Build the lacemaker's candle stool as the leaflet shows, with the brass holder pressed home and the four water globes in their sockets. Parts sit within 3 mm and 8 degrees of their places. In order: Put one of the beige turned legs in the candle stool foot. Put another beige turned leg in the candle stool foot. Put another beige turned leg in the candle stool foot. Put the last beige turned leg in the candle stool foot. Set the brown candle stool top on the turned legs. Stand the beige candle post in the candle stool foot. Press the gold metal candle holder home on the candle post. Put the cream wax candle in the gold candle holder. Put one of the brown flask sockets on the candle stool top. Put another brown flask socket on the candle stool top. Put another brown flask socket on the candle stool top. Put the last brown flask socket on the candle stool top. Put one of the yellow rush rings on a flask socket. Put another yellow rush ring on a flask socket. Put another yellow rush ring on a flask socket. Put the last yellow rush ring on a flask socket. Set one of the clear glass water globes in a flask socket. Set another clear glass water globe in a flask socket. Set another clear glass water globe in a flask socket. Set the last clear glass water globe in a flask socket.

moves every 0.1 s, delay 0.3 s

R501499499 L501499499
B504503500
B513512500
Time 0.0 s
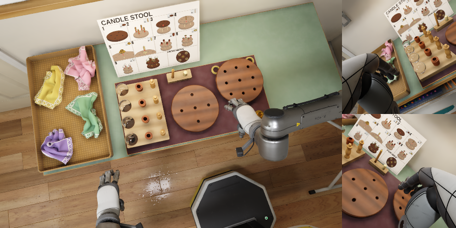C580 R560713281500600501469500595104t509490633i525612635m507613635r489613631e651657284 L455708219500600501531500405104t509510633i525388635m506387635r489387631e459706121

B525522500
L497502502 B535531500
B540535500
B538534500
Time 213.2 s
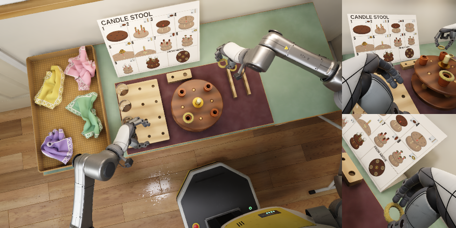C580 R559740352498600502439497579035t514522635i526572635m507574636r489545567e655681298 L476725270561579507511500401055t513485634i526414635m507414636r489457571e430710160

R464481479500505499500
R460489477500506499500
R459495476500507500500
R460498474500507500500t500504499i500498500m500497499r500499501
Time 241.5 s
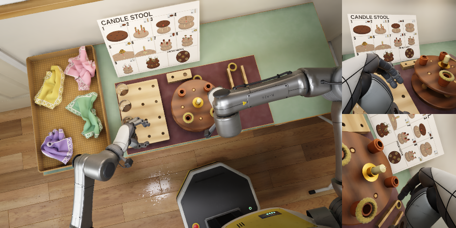C580 R553722304543590511456510589035t513515634i516586636m507547580r490543571e621650298 L476725270562579507511500401055t513485634i526414635m507414636r489457571e431709160

R530502539498500510500
R529504539498499510500
R526507539498499510500
R524512540498499510500
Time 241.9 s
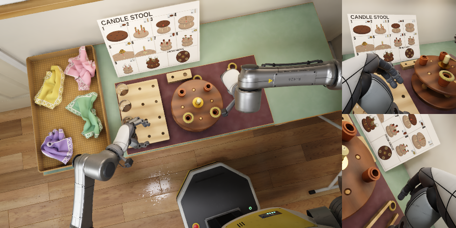C580 R564723321533594508455508589035t513515634i516586636m507547580r490543571e641652298 L476725270561579507511500401055t513485634i526414635m507414636r489457571e431709160

R520517540498500511500
R516523539498500511500
R511527535498499510500
R507530531499499509500
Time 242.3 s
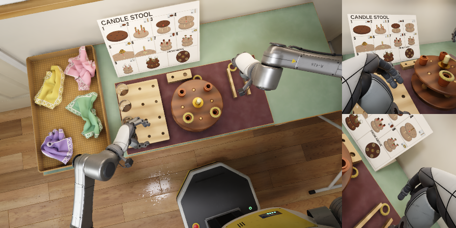C580 R573727338520598505452505588035t513515634i516586636m507547580r490543571e658657296 L476725270561579507511500401055t513485634i526414635m507414636r489457571e431709160

R505532525499500508500
R503533519499500507500
R502532513499500506500
R501530508500500504500
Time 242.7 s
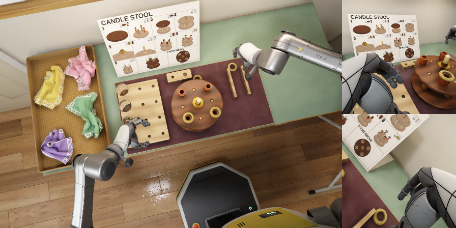C580 R577739352507600502451502587035t513515634i516586636m507547580r490543571e664667295 L476725270561579507511500401055t513485634i526414635m507414636r489457571e431709160

R501528504501500503500
R500526501
R500523499
R501519498500500500500
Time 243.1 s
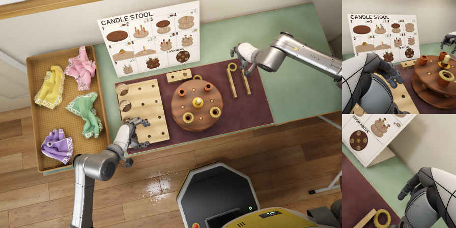C580 R577752358501600500451500587035t513515634i516586636m507547580r490543571e663677296 L476725270561579507511500401055t513485634i526414635m507414636r489457571e431709160

R501515498
R501512499
R501509499
R501505499
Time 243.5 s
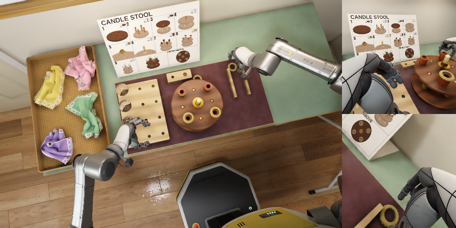C580 R577761358500600500451500587035t513515634i516586636m507547580r490543571e662682296 L476725270561579507511500401055t513485634i526414635m507414636r489457571e431709160

hold
hold
hold
hold
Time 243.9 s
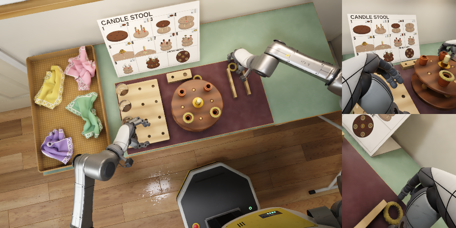C580 R577765358500600500451500587035t513515634i516586636m507547580r490543571e661685295 L476725270561579507511500401055t513485634i526414635m507414636r489457571e431709160

hold
R500499500
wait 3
R500500498
R500502498
R500503498
R500503499
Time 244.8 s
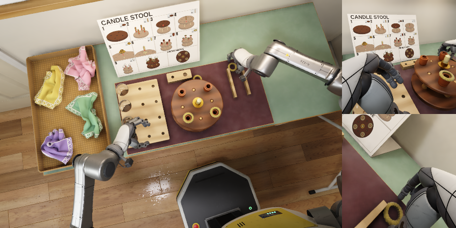C580 R577765358500600500451500587035t513515634i516586636m507547580r490543571e661685296 L476725270561579507511500401055t513485634i526414635m507414636r489457571e431709160

hold
R501500499
hold
hold
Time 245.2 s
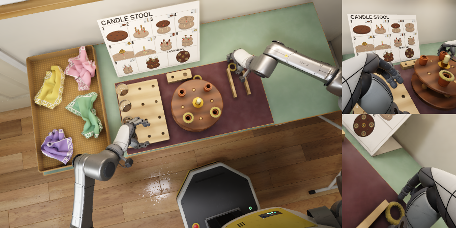C580 R577766358500600500451500587035t513515634i516586636m507547580r490543571e661686296 L476725270561579507511500401055t513485634i526414635m507414636r489457571e431709160

R501500499
hold
R501501499
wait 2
Rt500502500i500496500
Rt501503500i500495500
hold
Rt500503500i500495500
Rt500503500i500494500
Rt500503500i500494500
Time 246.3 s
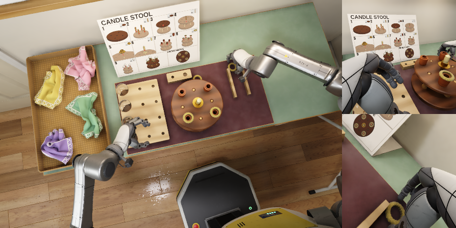C580 R576767358500600501451499587032t513517634i516584636m507547580r490543571e661686296 L476725270561579507511500401055t513485634i526414635m507414636r489457571e431709160

R502501498t500504500i500494500
Rt501504500i501493500
R502500498t501504500i501493500
Rt501504500i500492500
Rt500501500i500497499
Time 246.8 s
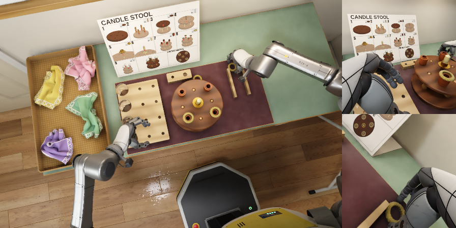C580 R576766358500600501451499587026t514521634i516580636m507547580r490543571e661686296 L476725270561579507511500401055t513485634i526414635m507414636r489457571e431709160

Rt500505499i500493498m500500499
Rt500508498i501491497m500500496r500500497
Rt500508498i501492498
Rt500508499i501491499m500500496r500500497
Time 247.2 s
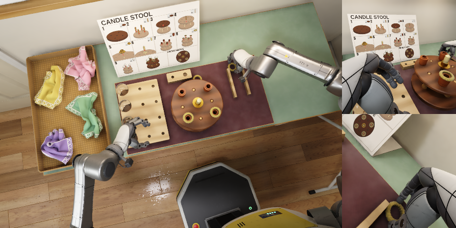C580 R577766358500600501451499587022t514523635i516576636m507547580r490543571e661686295 L476725270561579507511500401055t513485634i526414635m507414636r489457571e431709160

Rt500508499m500500497r500500497
Rt500507499m500500497r500500497
Rt500508498m500500497r500501497
Rt500508499m500500497
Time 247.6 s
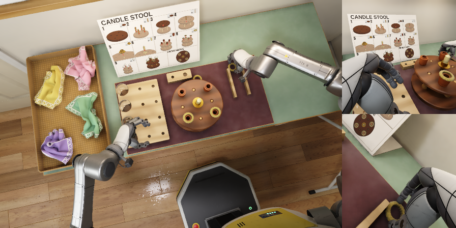C580 R577767358500600501451499587021t514524634i516576635m507547576r490543568e661686295 L476725270561579507511500401055t513485634i526414635m507414636r489457571e431709160

Rt500508499m500501498
Rt500504499i501496499m500501500
Rt500500499i501500500m500500502r500499501
Rt500499500i500501500
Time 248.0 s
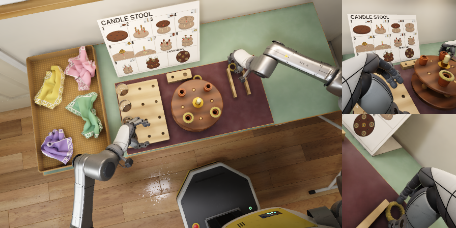C580 R577766358500600501451499587021t514524634i516575636m507547572r490544564e661686295 L476725270561579507511500401055t513485634i526414635m507414636r489457571e431709160

hold
Rt500499500i500501500
Ri500502500
Rt499496500i500506500
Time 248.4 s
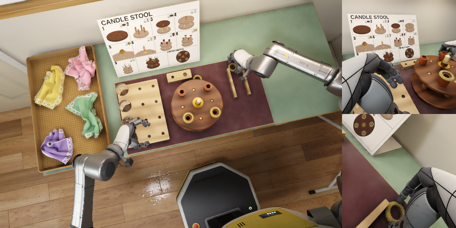C580 R577766358500600501451499587024t514522634i516576636m507547573r490543565e661686295 L476725270561579507511500401055t513485634i526414635m507414636r489457571e431709160

Rt499494500i500510500m500499503r500500503
Rt499496500i500510500m499500505r500500505
Rt500499500i500508500m499500505r500500505
Rt500502500
R501500500i500502500m500500502
Rt500501500r500500501
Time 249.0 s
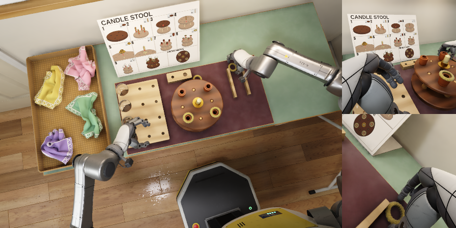C580 R577767358500600501451499587033t513517634i516585635m507547577r490543569e661686295 L476725270561579507511500401055t513485634i526414635m507414636r489457571e431709160

R501501500i500499500
hold
Rt500501500
Rt500508499i500492499m500500499r500500499
Rt501514498i501485498m500500496r500500497
Rt501517497i502482497
Rt501514498i502486498m500500497r500500497
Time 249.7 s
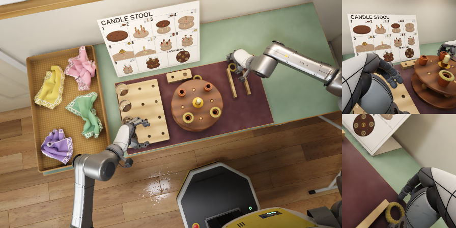C580 R577767358500600501451499587031t513519634i516586635m507547580r490543571e661686295 L476725270561579507511500401055t513485634i526414635m507414636r489457571e431709160

Rt500507499i500493499m500500497r500500497
Rt500503500i500497500m500500497r500500497
Rt500503500r500501498
hold
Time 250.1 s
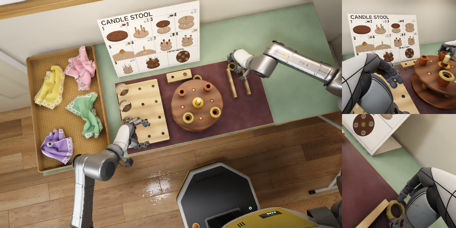C580 R577767358500600501451499587019t515527633i517577635m507547575r490543567e661686295 L476725270561579507511500401055t513485634i526414635m507414636r489457571e431709160

Rt500506499i500494499m500501499r500501499
Rt500505499m500501498r500501498
R501499499t500503500i500497500m500500499r500501499
R501495499t500501500m500500501r500500501
R501492499500498500500i500498500m500499503r500499502
R501489499500495500500t500501500i500499500m500500503r500499503
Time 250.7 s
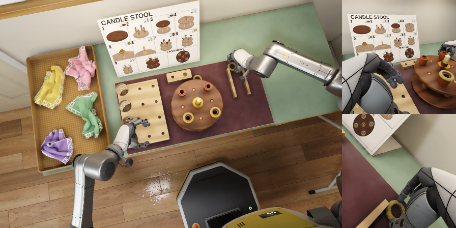C580 R577767358500600500451500587020t515526634i516578635m507548571r490545564e661686296 L476725270561579507511500401055t513485634i526414635m507414636r489457571e431709160

R500487498500493500500t500501500m500500503
R499487496500492501500t500499500r500500502
R498490491500492501500t500497500i500501500m500500505r500499505
R496494484500492500500m500499504
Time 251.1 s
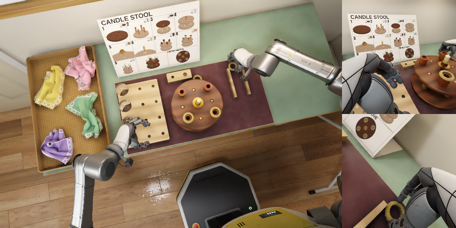C580 R577764358500600500447500585020t515526634i516578635m507547574r490544566e661685295 L476725270561579507511500401055t513485634i526414635m507414636r489457571e431709160

R493497479500492500500m500500502
R493499479500492500500t500499500m500500501
R495501482500492500500
R497502487500491500500
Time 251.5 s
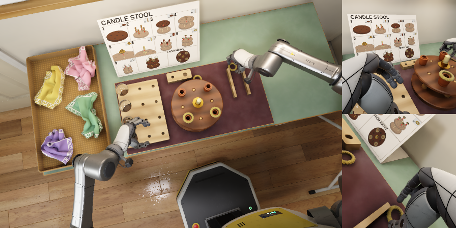C580 R575760354500600500439499579022t514524634i516579635m507547579r490543571e664683295 L476725270561579507511500401055t513485634i526414635m507414636r489457571e431709160

R498503492499493500500
R500503496
R500502498
R501501499
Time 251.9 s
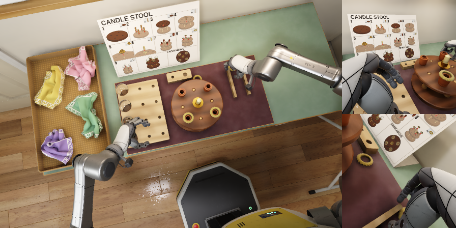C580 R573761347500600501430499571023t514523634i516579635m507547580r490543571e666683294 L476725270561579507511500401055t513485634i526414635m507414636r489457571e431709160

hold
hold
hold
hold
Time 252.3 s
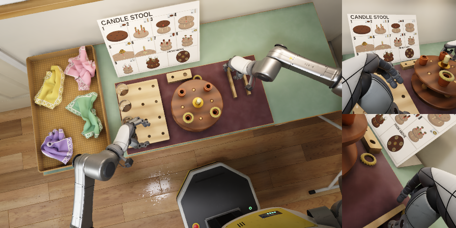C580 R573762346500600500428500569023t514523634i516579635m507547580r490543571e665684294 L476725270561579507511500401055t513485634i526414635m507414636r489457571e431709160

hold
R501498500
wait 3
R501497499t499496500i500503500
R501494499t499493500i500506500
R503492504500503501500
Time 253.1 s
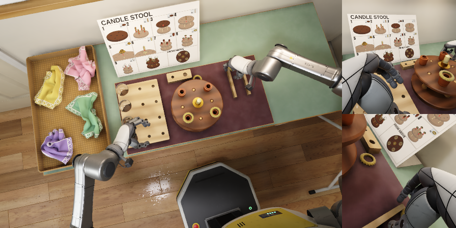C580 R573762347500600500428500569023t514523634i516579635m507547580r490543571e665684294 L476725270561579507511500401055t513485634i526414635m507414636r489457571e431709160

R505492510500506500500
R507494516500509500500
R507498519500510500500
R507501519501511500500
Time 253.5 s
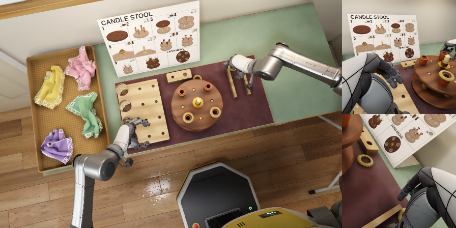C580 R573760347500600500429500570032t513517634i516584635m507547580r490543571e666683294 L476725270561579507511500401055t513485634i526414635m507414636r489457571e431709160

R507504516501512500500
R505508510501511500500
R502511504500509500500
R501510501500506500500
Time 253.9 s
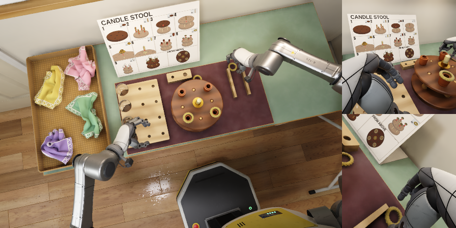C580 R575759355500600500439500579033t513516634i516585635m507547580r490543571e664683295 L476725270561579507511500401055t513485634i526414635m507414636r489457571e431709160

R501508500
R501505499501501500500
R501503499
hold
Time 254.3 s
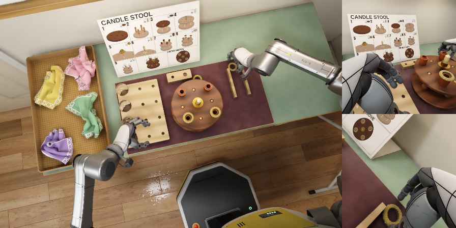C580 R577764358499600500451500587033t513516634i516585635m507547580r490543571e661684296 L476725270561579507511500401055t513485634i526414635m507414636r489457571e431709160

hold
hold
R500501499
R501502498
R501503498
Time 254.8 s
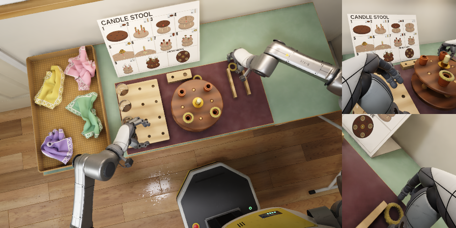C580 R577765358500600500451499587033t513516634i516585635m507547580r490543571e661685296 L476725270561579507511500401055t513485634i526414635m507414636r489457571e431709160

R501503499
hold
hold
hold
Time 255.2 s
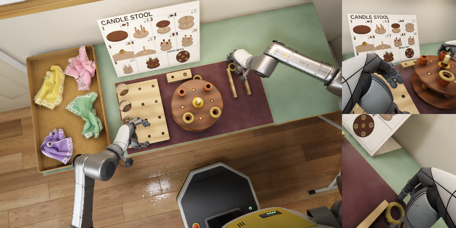C580 R576766358499600501451499587033t513516634i516585635m507547580r490543571e661685296 L476725270561579507511500401055t513485634i526414635m507414636r489457571e431709160

Ri500501500
Rt501504500i500499500
Rt501506500i500495500
Rt501505500
Rt501504500i500495500
Rt501503500i500496500
Rt501504500i500496500
Rt501504500i500496500
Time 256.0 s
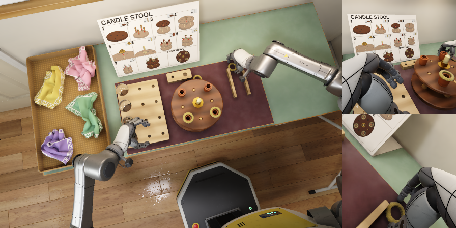C580 R577767358500600501451499587028t513520634i516582635m507547580r490543571e661686296 L476725270561579507511500401055t513485634i526414635m507414636r489457571e431709160

Rt501504500i500495500
R501498499t501505500i500495500
R501495499t500502499i500497499
R501491499500497500500t500506499i501493499m500500498r500501498
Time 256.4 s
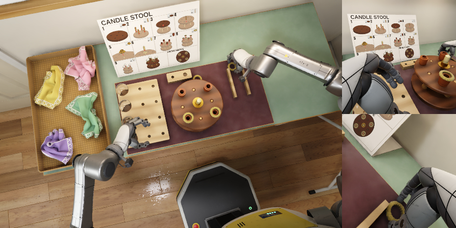C580 R576767358499600501451499587023t514523634i516578635m507547580r490543571e661686296 L476725270561579507511500401055t513485634i526414635m507414636r489457571e431709160

R500488499500493500500t500507498m500500496r500500497
R500487497500492500500t501508499i501493499r500500497
R499487493500492500500t500508499m500500497r500500497
R496490487500492500500t500508499i500492498m500500497r500500497
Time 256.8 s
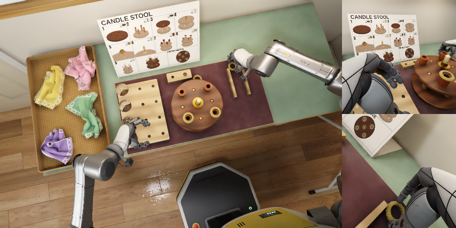C580 R577764358500600501449499586021t514524634i517576635m507547578r490544570e661685295 L476725270561579507511500401055t513485634i526414635m507414636r489457571e431709160

R494494482500492500500t500508499m500500497r500500497
R492498479500492501500t501508499m500500497r500501497
R492500480499492501500
R495502485499492500500t500507498i501494499m500501499
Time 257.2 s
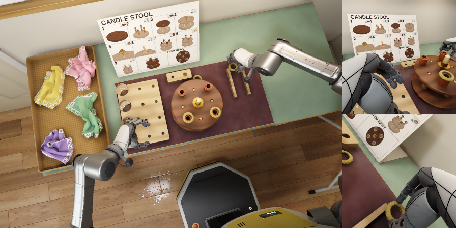C580 R575760354500600501439499579020t514525634i516576635m507547574r490543566e663683295 L476725270561579507511500401055t513485634i526414635m507414636r489457571e431709160

R498503490500492500500t500505499i501495500m500501498r499501498
R500503495500495500500t500504499m500501498
R501502498t499497502i499504502m500500510r500499508
Rt500499502i499502502
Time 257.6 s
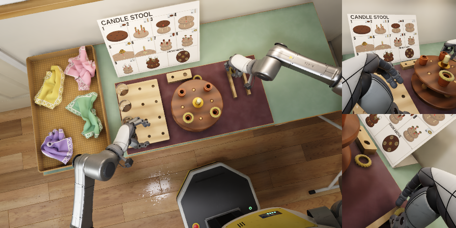C580 R572760348500600500431499572009t516533633i517569634m507547571r490545564e665683294 L476725270561579507511500401055t513485634i526414635m507414636r489457571e431709160

Rt500501501i499498501
Rt501505500i500494500r500500502
R501500499t501505500i501493500
Rt501504500i501493500
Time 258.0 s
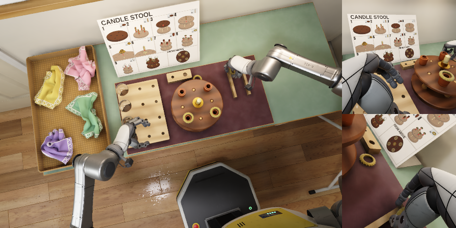C580 R572762347500600500428500569008t516533634i517569636m507547580r489544570e665684294 L476725270561579507511500401055t513485634i526414635m507414636r489457571e431709160

Rt501505500i501493500
R500500499t501506500i501493500
R500498499t501507500
R500496499t501508499
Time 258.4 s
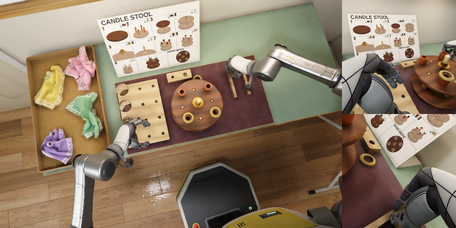C580 R572761347500600500428500569001t516537635i517560636m507547580r489544571e665684294 L476725270561579507511500401055t513485634i526414635m507414636r489457571e431709160

R500495500t501506498i500497499m500500499
Rt501507497i501494498m500500498r500500498
R501498499t501509497i501492497m500500496r500500497
Rt501507498i501496499r500500497
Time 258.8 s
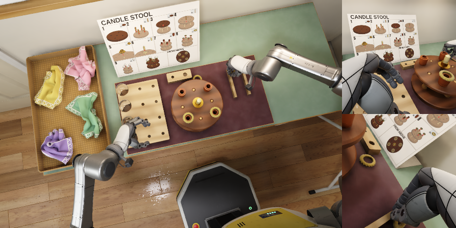C580 R572761347500600500428500569000t517542635i518555636m507547580r489544571e665684294 L476725270561579507511500401055t513485634i526414635m507414636r489457571e431709160

Ri500498499m500500497r500500497
Rt501507499m500500499r500500499
Rm500500501
Rt501506499i500499500r500500501
Rt500502499i499504501r500500502
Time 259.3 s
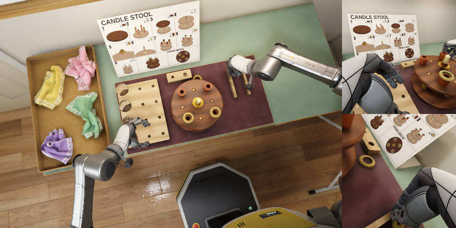C580 R572760347500600500428500569000t517541635i518553635m507547576r489544567e665683294 L476725270561579507511500401055t513485634i526414635m507414636r489457571e431709160

Rt498489500i498517503m500500502r500500502
R501498499t496476499i498526502m500500503r500500503
Rt496475499i498529501
Ri499522498
Ri500510498
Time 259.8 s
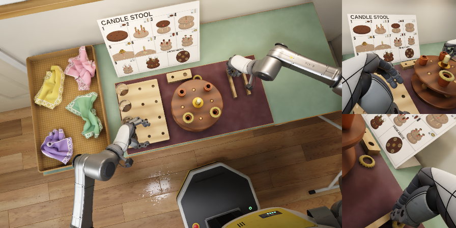C580 R572760347500600500428500569000t517539635i518557636m507547577r489544569e665683294 L476725270561579507511500401055t513485634i526414635m507414636r489457571e431709160

hold
hold
hold
hold
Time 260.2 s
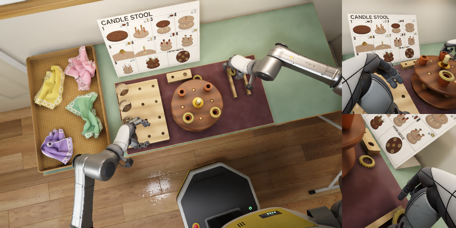C580 R572760347500600500428500569036t513515634i516587636m507547580r489544571e665683294 L476725270561579507511500401055t513485634i526414635m507414636r489457571e431709160

hold
R501498499500501501500
R502496499499502502500
R502495500498504503500
R503496501498506504500
R505497502497508505500
R507498503496510506500
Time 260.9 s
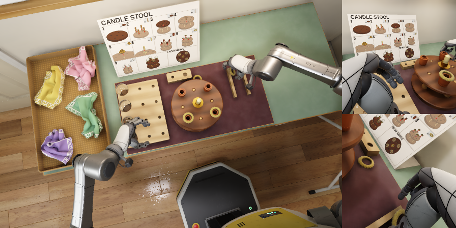C580 R572759347498600500429499570037t513514634i516587636m507547580r489544571e666683294 L476725270561579507511500401055t513485634i526414635m507414636r489457571e431709160

R508498504496511507500
R509499505496512508500
R509500505495513509500
R509501505495514509500
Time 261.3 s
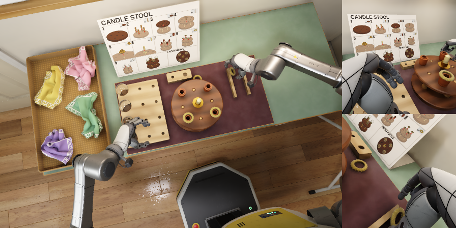C580 R573758348493600496436498576037t513514634i516587636m507547580r489544571e668684293 L476725270561579507511500401055t513485634i526414635m507414636r489457571e431709160

R509500504495514509500
R509500503495513508500
R508500503496513508500
R506500503496512508500
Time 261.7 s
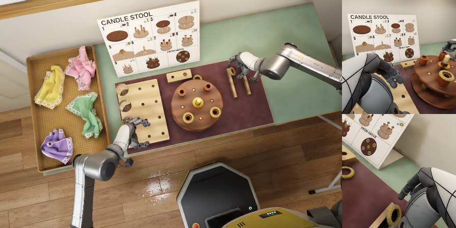C580 R576758350480598492451497587037t513514634i516587636m507547580r489544571e672685291 L476725270561579507511500401055t513485634i526414635m507414636r489457571e431709160

R505501502496511507500
R505500501496510506500
R504499501497508505500
R504499501498506504500
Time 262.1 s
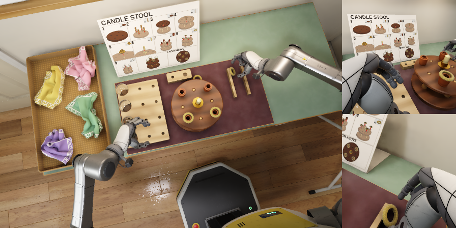C580 R579759352465593490471499596037t513514634i516587636m507547580r489544571e675687289 L476725270561579507511500401055t513485634i526414635m507414636r489457571e431709160

R503500500499504503500
R502500499500502502500
R501499499500501501500
hold
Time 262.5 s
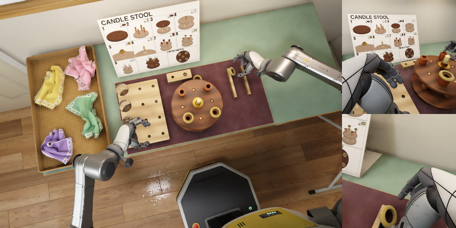C580 R580759353457590490483502598037t513514634i516587636m507547580r489544571e677688288 L476725270561579507511500401055t513485634i526414635m507414636r489457571e431709160

R500499499
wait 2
R500500499
R499501499
R498504498500499500500
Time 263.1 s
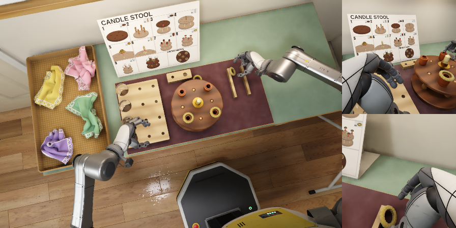C580 R580759353455589491485502599037t513514634i516587636m507547580r489544571e678689288 L476725270561579507511500401055t513485634i526414635m507414636r489457571e431709160

R497506497
R496508497500499500500
R495508497499499500500
R495508496
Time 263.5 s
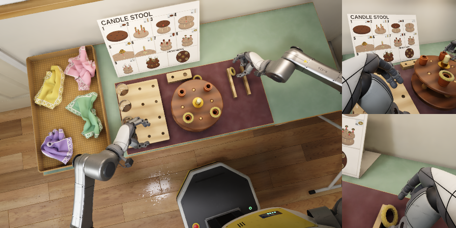C580 R579760352455589490484503599037t513514634i516587636m507547580r489544571e677689288 L476725270561579507511500401055t513485634i526414635m507414636r489457571e431709160

R496507497500499500500
R498505498
R500503498
hold
